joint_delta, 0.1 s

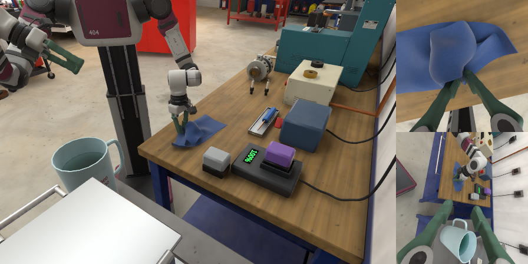R joints 43 24 102 -96 107 -84, 408 -63 1207, -1 77 -63, 68 47 56, 40. L joints 6 22 107 -159 108 51, 366 249 904, 7 4 -100, 68 -73 2, 11. Torso joints 875. Camera 1132 157 1453, -79 16 -59, 20 98 0

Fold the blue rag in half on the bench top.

L501501501501501501494
